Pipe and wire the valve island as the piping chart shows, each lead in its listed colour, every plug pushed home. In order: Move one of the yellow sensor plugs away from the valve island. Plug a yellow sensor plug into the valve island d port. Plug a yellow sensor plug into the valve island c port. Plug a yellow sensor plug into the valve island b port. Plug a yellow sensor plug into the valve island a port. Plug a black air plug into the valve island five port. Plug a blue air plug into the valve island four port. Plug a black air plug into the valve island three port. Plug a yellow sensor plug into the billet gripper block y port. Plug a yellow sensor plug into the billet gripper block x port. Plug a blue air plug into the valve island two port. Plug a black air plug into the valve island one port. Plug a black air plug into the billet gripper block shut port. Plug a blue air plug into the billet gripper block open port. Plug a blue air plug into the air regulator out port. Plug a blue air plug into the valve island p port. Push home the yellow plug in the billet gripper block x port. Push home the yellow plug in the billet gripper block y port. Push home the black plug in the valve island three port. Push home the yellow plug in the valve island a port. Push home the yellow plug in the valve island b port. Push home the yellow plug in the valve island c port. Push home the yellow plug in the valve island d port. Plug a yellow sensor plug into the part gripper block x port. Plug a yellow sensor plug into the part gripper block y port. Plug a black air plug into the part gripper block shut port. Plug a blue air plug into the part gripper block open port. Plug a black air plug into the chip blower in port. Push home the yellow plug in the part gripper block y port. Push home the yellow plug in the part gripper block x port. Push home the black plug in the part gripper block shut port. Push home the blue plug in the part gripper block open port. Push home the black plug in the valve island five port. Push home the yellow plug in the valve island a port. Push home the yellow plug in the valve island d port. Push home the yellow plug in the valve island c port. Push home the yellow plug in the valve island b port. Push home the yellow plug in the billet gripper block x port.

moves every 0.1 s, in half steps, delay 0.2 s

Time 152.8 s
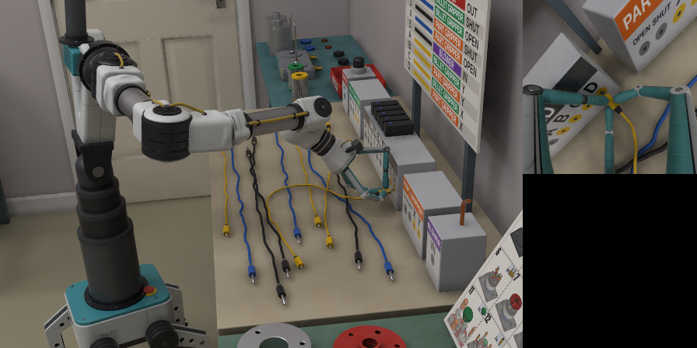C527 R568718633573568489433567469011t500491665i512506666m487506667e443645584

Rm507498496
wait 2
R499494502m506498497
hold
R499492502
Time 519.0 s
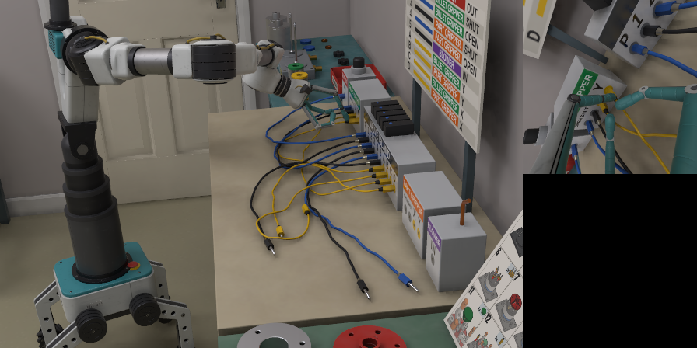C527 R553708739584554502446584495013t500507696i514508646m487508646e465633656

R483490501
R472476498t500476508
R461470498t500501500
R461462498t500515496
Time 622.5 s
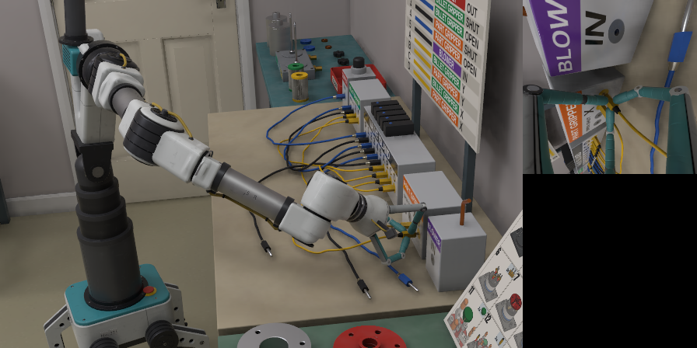C527 R572715582565566538425562522011t500490665i511507666m488508666e437645581

Ri480494488
R501498503i480494487
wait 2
R501498503501502498500
R501498503502504494500
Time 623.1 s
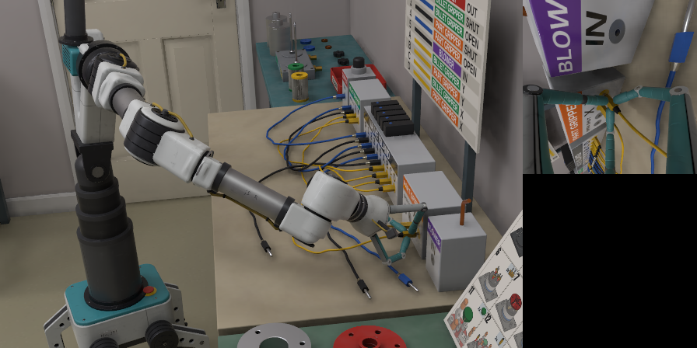C527 R572715582565566538425562522011t500491664i511507665m488508666e437645581

R502496504501506491500
R503496502501506488500
R503494502502508487500
R503494502502508487500
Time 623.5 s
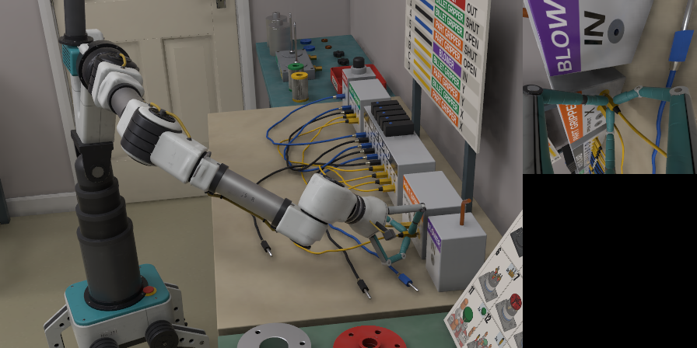C527 R572715582568563537427565524011t500491665i511507665m488508666e436645580

R502494501501508488500m519496491
R502494501499506490500t500501500i481494488
Rm518496491
Rm518497491
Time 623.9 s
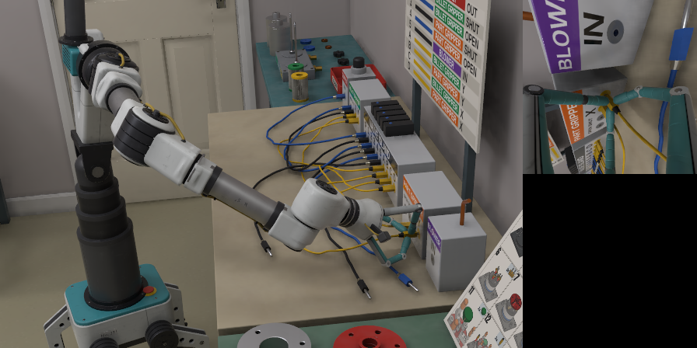C527 R573715582574558534433569527011t500492664i511507665m488508666e433644579

Rt500500501i482495489m518497492
Rm517497492
Rt500499500
hold
Ri483495490m516497493
Rt500508494i484490491m516490491
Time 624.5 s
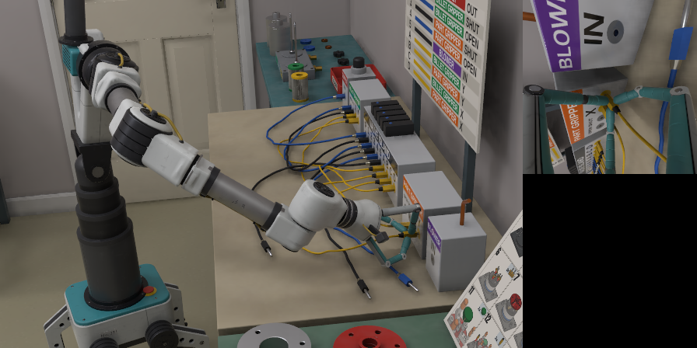C527 R573715582575557533435571527011t500491665i511507665m488508666e431644579

R503494502t500512491i480487487m520487487
R506494502m521487486
R509496501i479488486
R511496502t500508497m523489486
R513496502i479487485m524490485
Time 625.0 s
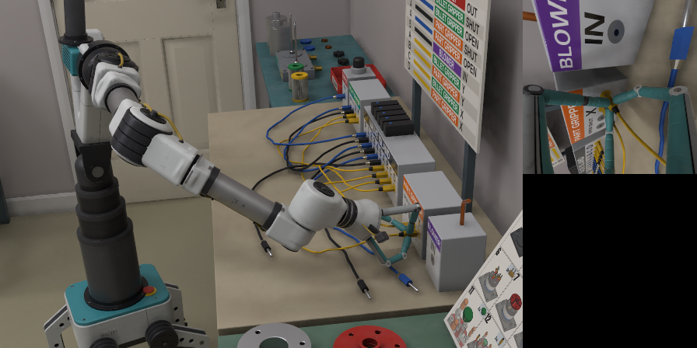C527 R573714582575557533435571527008t500494661i510506665m487506666e432644579

R515496503t500506498
R517496504i479487485m523491485
Rt500504499m523491486
hold
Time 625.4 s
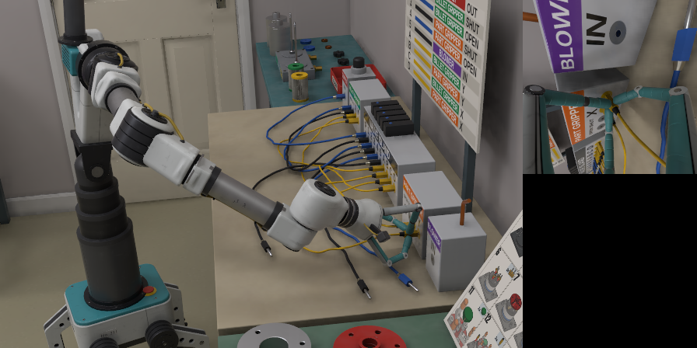C527 R574714582576556533435571527008t500496660i510507665m487506666e433645579

hold
Rt500503500m524492485
hold
Rt500502501i479488485
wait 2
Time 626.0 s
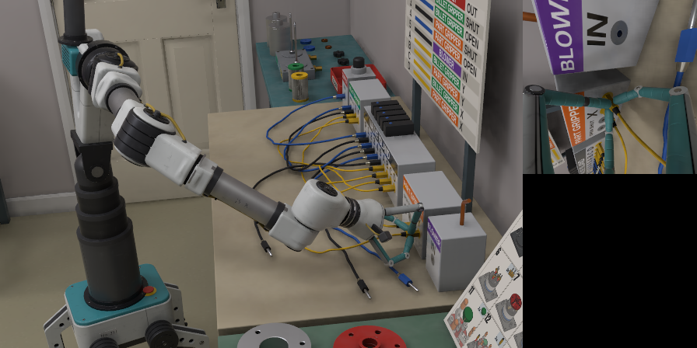C527 R574714582576556533435571527008t500496659i510507665m487506666e433645579

R511496502t500503501i478487483m526492483
R512496503
R515496503
Rt500502502i477486482m526492483
Rt500506496i479486486m522488486
hold
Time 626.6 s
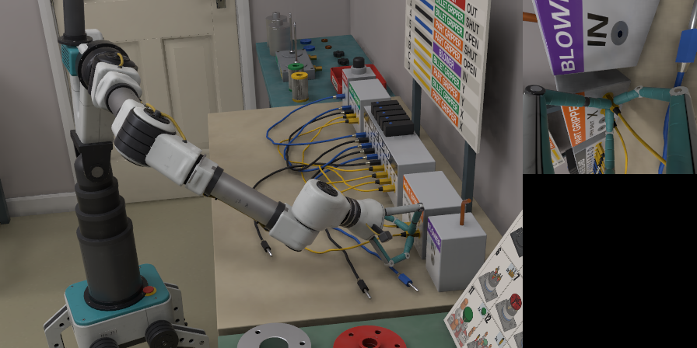C527 R575714582576556533435571527008t500497659i511508665m487507665e434645579

hold
hold
hold
R511494502
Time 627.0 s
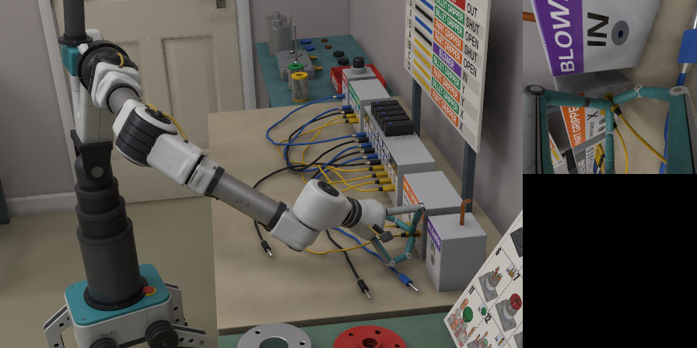C527 R575715582576557533435571527007t500497658i511507665m487507665e434645580

hold
R506494502
R502494501t500505499i478488486
R496494502i478488485
R493494503m523488485
R493494503
R493494503
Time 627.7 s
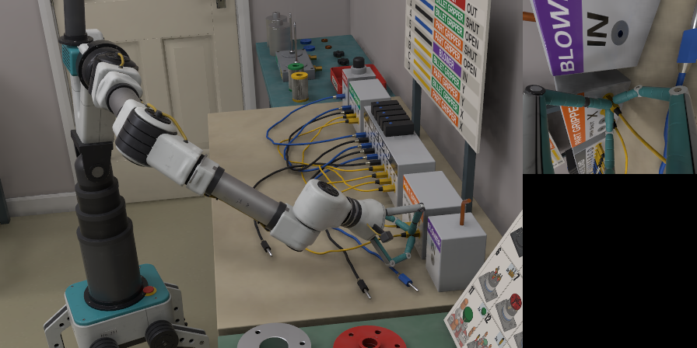C527 R575715582576557533435571527007t500497659i511506666m487506666e434645579

hold
hold
Rt500505498i479491486m521491485
Rt500504499i480492487m520491486
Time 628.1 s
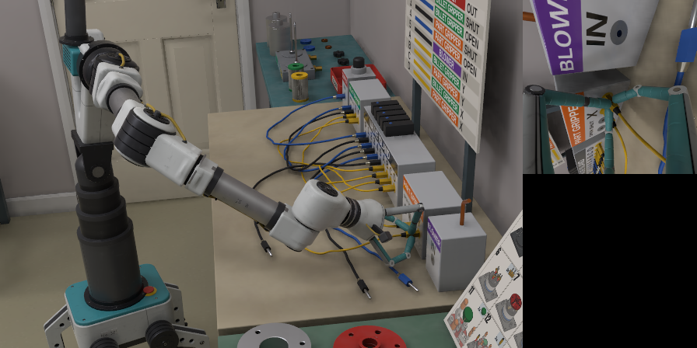C527 R575715582576556533435571528007t500496660i511505666m487505667e433644579

R494494501t500502499i487495492m513495492
R493492500t500501500i498499499m503499499
R487488498t500499500i501500500m500501500
R472480491t500498500i501501500m499501500
R454468486t500499500i499501500m500501500
R435450483t500499500i499501499m499500500
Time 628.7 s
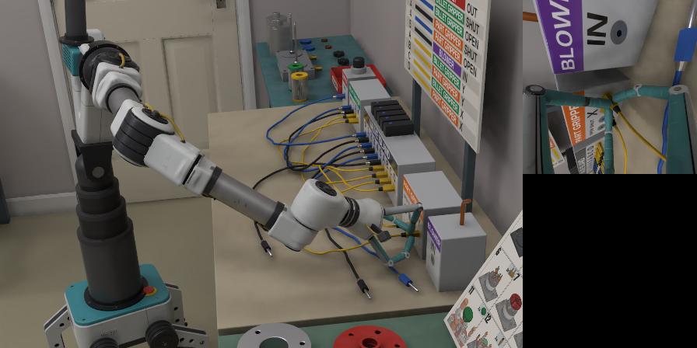C527 R574714582576556533435571528009t500496660i513505667m487505668e432644579

R429440484t500491503i504503500m495503500e435478485
R436442488t500488505i505504500m496504500
R452456492t500489506
R473474497t500494504
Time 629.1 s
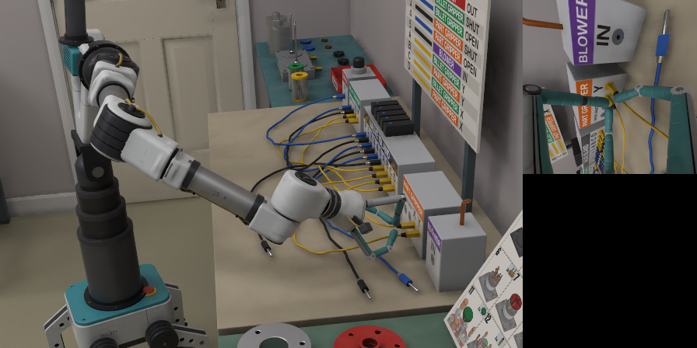C527 R563706579576557532435571528016t500489662i514507667m484507667e422640576

hold
hold
Rt500499501
hold
